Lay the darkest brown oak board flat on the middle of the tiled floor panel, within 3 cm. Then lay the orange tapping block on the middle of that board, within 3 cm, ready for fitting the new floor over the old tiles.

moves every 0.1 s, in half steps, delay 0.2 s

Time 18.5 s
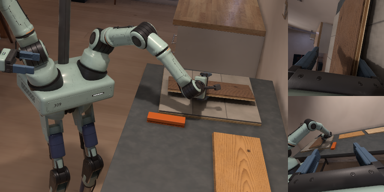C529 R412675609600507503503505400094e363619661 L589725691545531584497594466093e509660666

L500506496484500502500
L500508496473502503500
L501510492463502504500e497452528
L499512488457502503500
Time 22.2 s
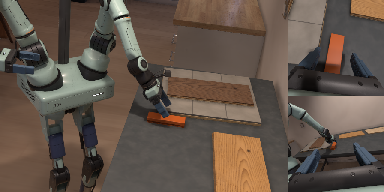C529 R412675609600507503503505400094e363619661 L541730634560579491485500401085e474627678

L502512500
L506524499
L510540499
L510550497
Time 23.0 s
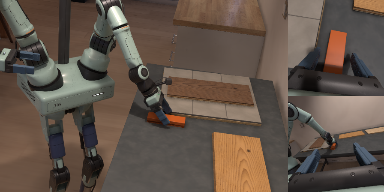C529 R412675609600507503503505400094e363619661 L543740633560579491485500401085e471635668

hold
L498500500500500500460
L498500500500500500460
L500500500500500500460
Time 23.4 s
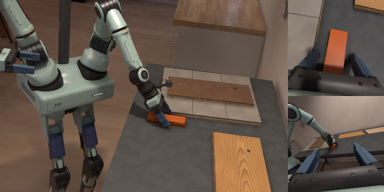C529 R412675609600507503503505400094e363619661 L543741633560579491485500401064e471636667

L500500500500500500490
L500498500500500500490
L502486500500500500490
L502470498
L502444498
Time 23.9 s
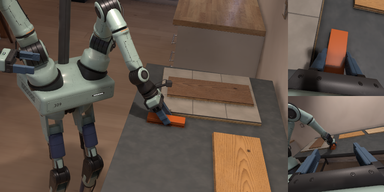C529 R412675609600507503503505400094e363619661 L543741633560579491485500401049e471635667

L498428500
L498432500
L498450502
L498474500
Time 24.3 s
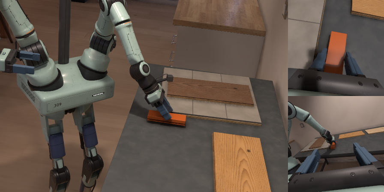C529 R412675609600507503503505400094e363619661 L543731633560579491485500401051e476627678

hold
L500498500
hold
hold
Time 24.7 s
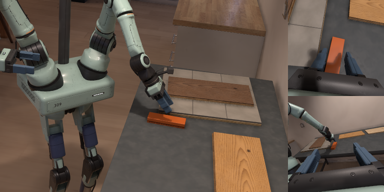C529 R412675609600507503503505400094e363619661 L542726633560579491485500401050e477626681

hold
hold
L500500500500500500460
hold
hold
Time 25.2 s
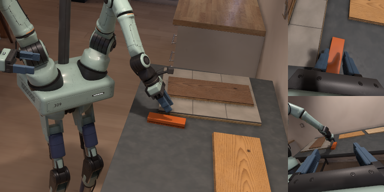C529 R412675609600507503503505400094e363619661 L543726633560579491485500401039e477626681

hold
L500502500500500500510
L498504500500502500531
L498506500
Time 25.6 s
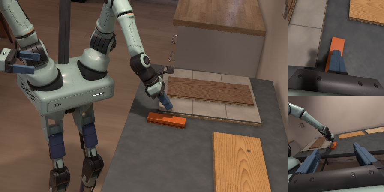C529 R412675609600507503503505400094e363619661 L543726633560579491485500401000e477626681

L498508500500502500521
L496510500500502500500
L496512500500504500522
L496512500
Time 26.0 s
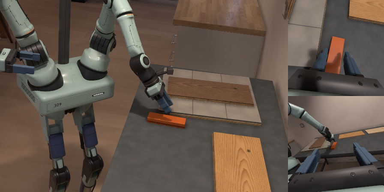C529 R412675609600507503503505400094e363619661 L542727633560579490484500401052e477626680

L496512500500502500510
L498520498500502500500e483514476
L502532498e480522465
L506544497e479532453
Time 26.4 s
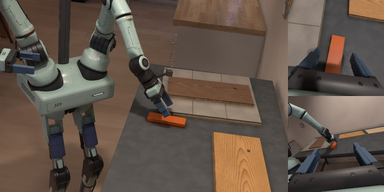C529 R412675609600507503503505400094e363619661 L542729633560579489482500402084e475627678

L510552497e484538448
L510546497e483538452
L508538499e486532462
L504522500e490518479
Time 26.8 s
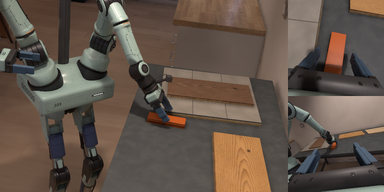C529 R412675609600507503503505400094e363619661 L542736633560579489482500402084e472632671

Le497508492
hold
L500500500500502500460
L500500500500502500460
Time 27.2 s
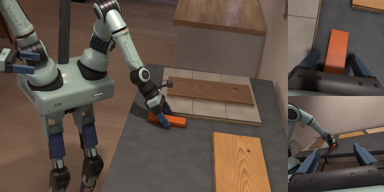C529 R412675609600507503503505400094e363619661 L544741632560579489482500402084e470636666

L498500500500500500460
L500500500500500500460
L500498500500500500490
L500486500500500500490
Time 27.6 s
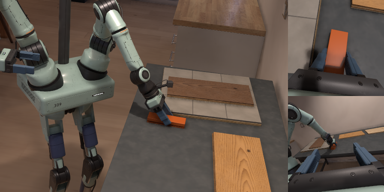C529 R412675609600507503503505400094e363619661 L544741633560579488481500402050e470636666

L500468500500500500490
L498444500
L498428500
L498432500
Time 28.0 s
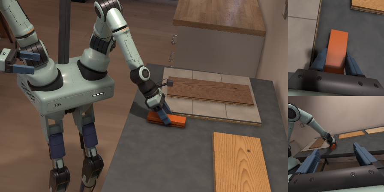C529 R412675609600507503503505400094e363619661 L543738632560579488481500402050e473632671

L500448498
L500472498
L500486498
L500496500
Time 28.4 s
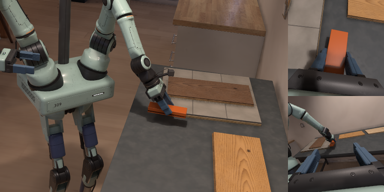C529 R412675609600507503503505400094e363619661 L543727632560579488481500402050e477626681

hold
hold
L512500517500496500500
L528498537500490500500
L553496568500482500500
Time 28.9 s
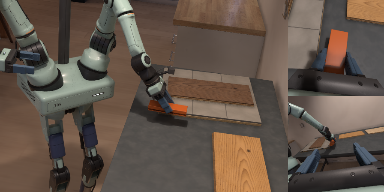C529 R412675609600507503503505400094e363619661 L543726632560579488481500402050e477626681

L568494590500478500500
L581492602500474500500
L585492600500472498500
L585494600500472498500
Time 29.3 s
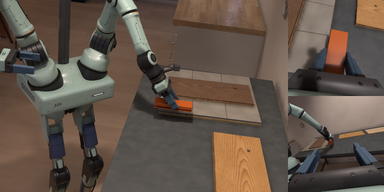C529 R412675609600507503503505400094e363619661 L553725645561579495492500400050e483624686

L585496604500474500500
L582494606500474500500
L582492608500474500500
L580492606500472500500
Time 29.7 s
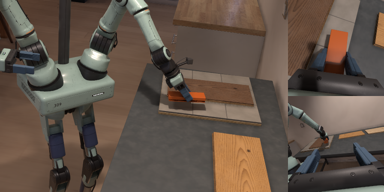C529 R412675609600507503503505400094e363619661 L569724663561579505509500400050e491625691

L580494606500472500500e546512523
L580494606500474498500
L578494606500474498500
L571498597500476500500
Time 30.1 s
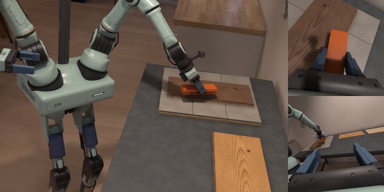C529 R412675609600507503503505400094e363619661 L582724680559580514524500403050e498626695

L559508581500480500500
L538524555500488500500
L519538528500494498500
L505540511
